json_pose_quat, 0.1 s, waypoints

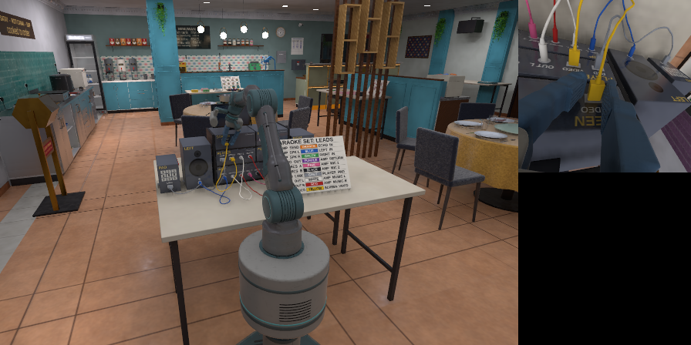R 685 148 1058, 20 28 -94, -13 96 26, 26. Base. Camera -956 281 1511, 92 -18 -36, -19 -98 -1
{"arm": {"position": [0.685, 0.148, 1.058], "rotation": [0.111, -0.049, 0.983, 0.139], "gripper": 0.026}, "base": [0.000, 0.000, 0.000]}

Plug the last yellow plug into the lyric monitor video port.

{"arm": {"position": [0.683, 0.148, 1.062], "rotation": [0.111, -0.057, 0.982, 0.140]}}
